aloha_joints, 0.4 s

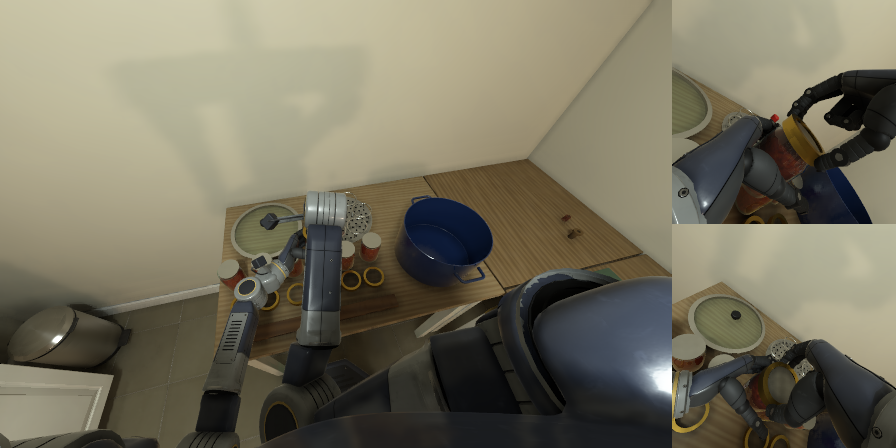R joints 98 -54 -105 108 -50 -76 -13, 470 -44 247, 0 0 -100, 100 -2 0, 63, tips 15 8 124, 24 86 126, 6 87 126, -10 43 56, -22 42 51. L joints -7 1 -7 82 95 -39 -11, 470 -65 188, 0 -100 -7, -100 0 0, 96, tips 15 12 123, 21 -105 124, 4 -107 125, -13 -107 122, -28 -105 102. Torso joints 689. Base. Camera 106 -17 743, 60 -14 -79, -23 -97 0
[-0.121, 0.010, -0.123, 1.426, 1.654, -0.679, -0.190, 1.00, 0.015, 0.012, 0.123, 0.021, -0.105, 0.124, 0.004, -0.107, 0.125, -0.013, -0.107, 0.122, -0.028, -0.105, 0.102, 1.713, -0.950, -1.829, 1.892, -0.865, -1.332, -0.232, 0.65, 0.015, 0.008, 0.124, 0.024, 0.086, 0.126, 0.006, 0.087, 0.126, -0.010, 0.043, 0.056, -0.022, 0.042, 0.051, 0.689, 0.000, 0.000, 0.000]

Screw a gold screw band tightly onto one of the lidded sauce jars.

[-0.121, 0.009, -0.123, 1.427, 1.655, -0.679, -0.191, 1.00, 0.015, 0.013, 0.122, 0.021, -0.105, 0.124, 0.004, -0.107, 0.125, -0.012, -0.106, 0.122, -0.028, -0.105, 0.102, 1.778, -0.941, -1.828, 1.920, -0.691, -1.415, -0.512, 0.50, 0.017, 0.044, 0.117, 0.022, 0.069, 0.124, 0.006, 0.069, 0.122, -0.011, 0.043, 0.056, -0.022, 0.042, 0.051, 0.689, 0.000, 0.000, 0.000]
